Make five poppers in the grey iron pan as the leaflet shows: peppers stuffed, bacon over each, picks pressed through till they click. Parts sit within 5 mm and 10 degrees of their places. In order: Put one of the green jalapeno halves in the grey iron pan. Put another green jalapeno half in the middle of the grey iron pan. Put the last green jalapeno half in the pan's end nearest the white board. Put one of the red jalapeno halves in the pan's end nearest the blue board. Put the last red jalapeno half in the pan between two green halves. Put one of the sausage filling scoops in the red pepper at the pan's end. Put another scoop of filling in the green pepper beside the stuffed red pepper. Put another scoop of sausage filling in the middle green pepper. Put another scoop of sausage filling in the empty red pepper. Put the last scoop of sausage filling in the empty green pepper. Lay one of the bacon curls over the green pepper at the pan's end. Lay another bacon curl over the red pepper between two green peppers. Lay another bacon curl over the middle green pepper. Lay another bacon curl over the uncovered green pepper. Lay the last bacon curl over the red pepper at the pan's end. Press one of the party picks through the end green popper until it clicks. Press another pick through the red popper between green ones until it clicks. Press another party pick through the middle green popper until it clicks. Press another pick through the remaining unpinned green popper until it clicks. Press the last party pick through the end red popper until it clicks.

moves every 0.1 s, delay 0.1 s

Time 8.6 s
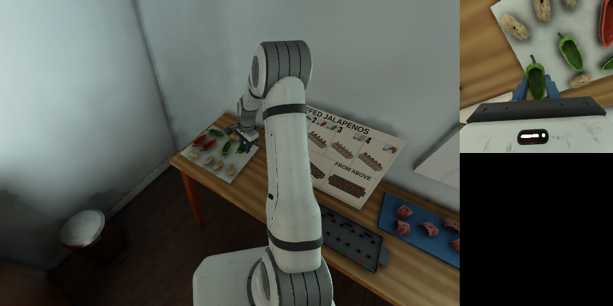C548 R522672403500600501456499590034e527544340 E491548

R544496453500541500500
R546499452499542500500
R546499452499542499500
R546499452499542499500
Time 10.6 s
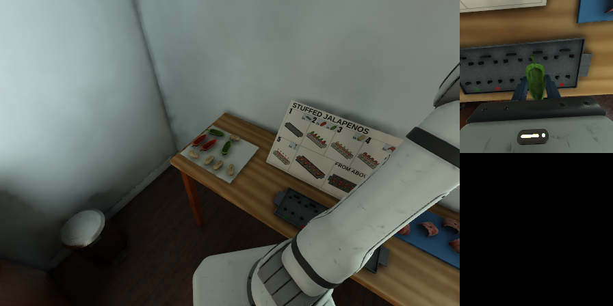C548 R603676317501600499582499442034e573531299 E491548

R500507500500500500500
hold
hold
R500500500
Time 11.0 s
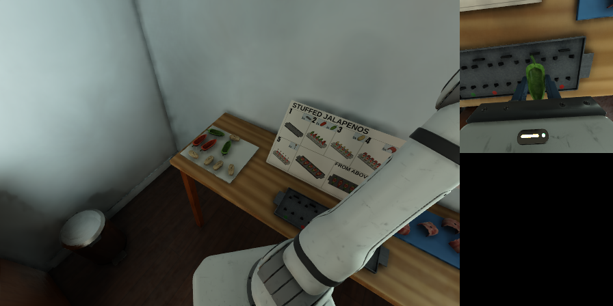C548 R603678317501600499582499442034e575532300 E491548

hold
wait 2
R501505501
R502511502500499500500
R503515502
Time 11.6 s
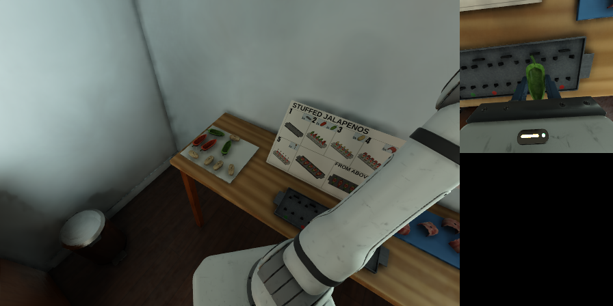C548 R604679317501600499582499442034e578534301 E491548

R503516501500499500500
R502515500
R500513500
R500508500
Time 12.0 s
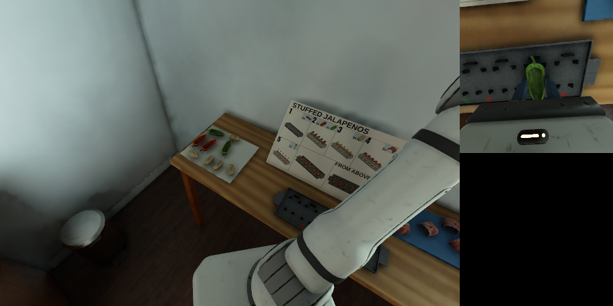C548 R604686318500600499582499443034e583538304 E491548

R500505500500500500515
R501502500500500500513
hold
hold
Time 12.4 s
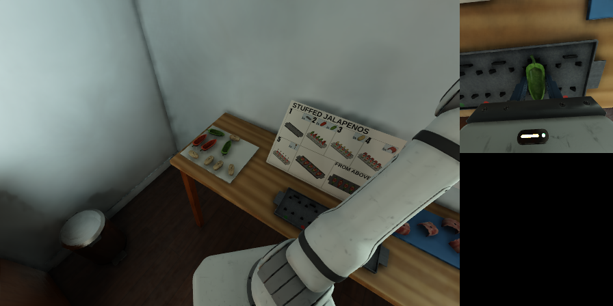C548 R605688318500600499582499443047e584539305 E491548

hold
hold
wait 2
R500493500
R499485501
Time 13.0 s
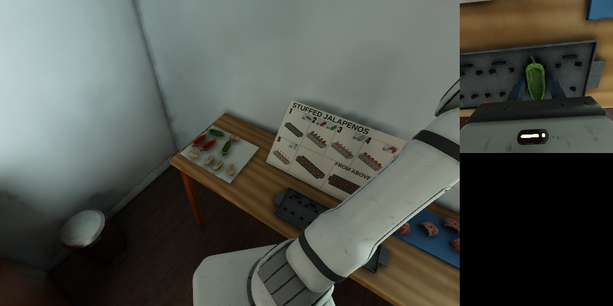C548 R604686318500600499582499443047e583539304 E491548

R497471504500499500500
R492462509500496500500
R477468523500491500500
R461482537500485500500
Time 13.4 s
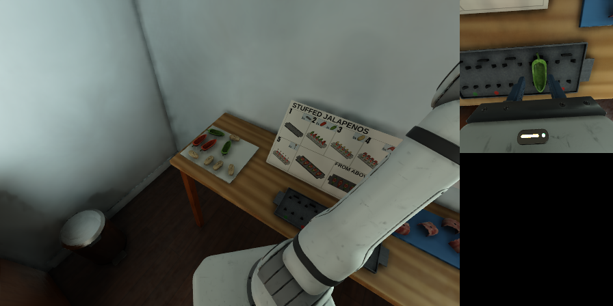C548 R598673325501600500587499451047e570530301 E491548

R455492548500482501500
R455496551500481501500
R454498551500481500500
R451500550500481500500
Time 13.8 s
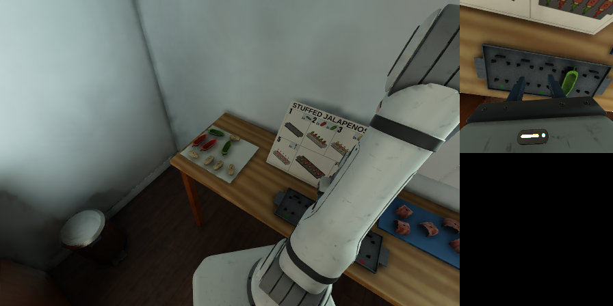C548 R579671345502600499597498476047e558529310 E491548

R451502549501481501500
R452502548501481501500
R452502549501480501500
R452501550500480501500
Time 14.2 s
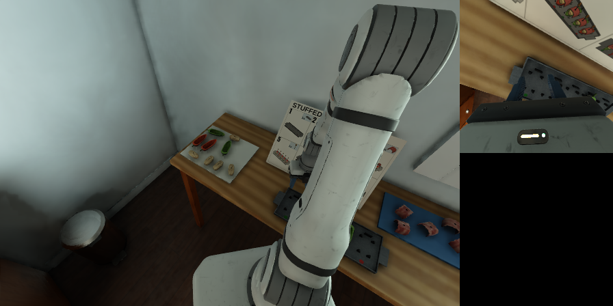C548 R559672365502600500600498504047e547531320 E491548

R452502549500481501500
R453502549501481501500
R454502550501481501500
R454501551500481501500
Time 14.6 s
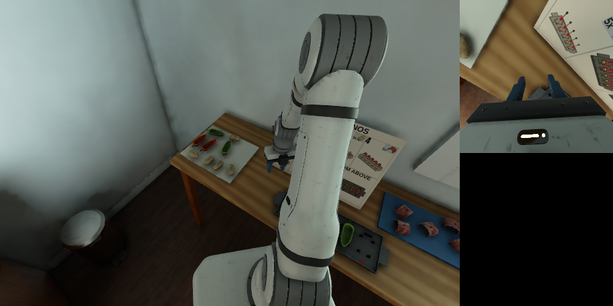C548 R540672385501600500595499531047e537537330 E491548

R454501551500481501500
R454501550500481501500
R454500550501481501500
R453500550501481501500
